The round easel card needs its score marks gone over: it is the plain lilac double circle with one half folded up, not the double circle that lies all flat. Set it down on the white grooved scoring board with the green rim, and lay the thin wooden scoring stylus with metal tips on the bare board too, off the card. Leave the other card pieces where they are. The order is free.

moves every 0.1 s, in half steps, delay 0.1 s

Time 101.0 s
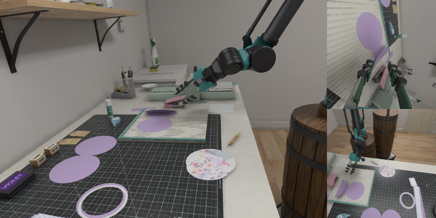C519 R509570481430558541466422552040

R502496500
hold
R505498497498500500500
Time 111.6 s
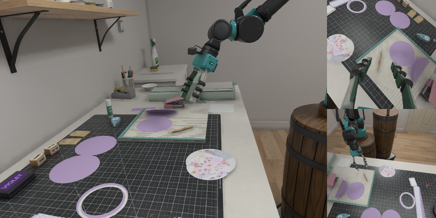C519 R515561454450584479461500592060

hold
hold
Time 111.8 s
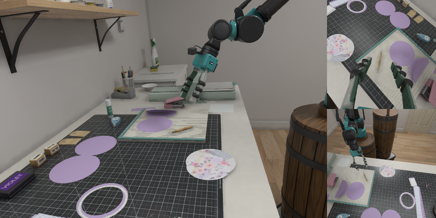C519 R515561454450584479461500592060

hold
hold
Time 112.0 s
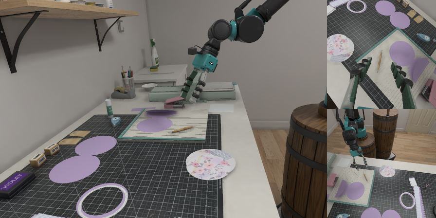C519 R515561454450584479461500592060

hold
hold
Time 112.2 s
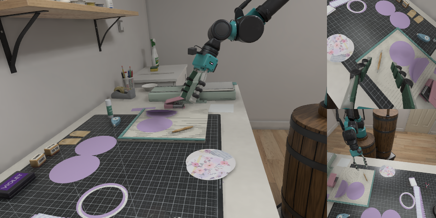C519 R515561454450584479461500592060

done
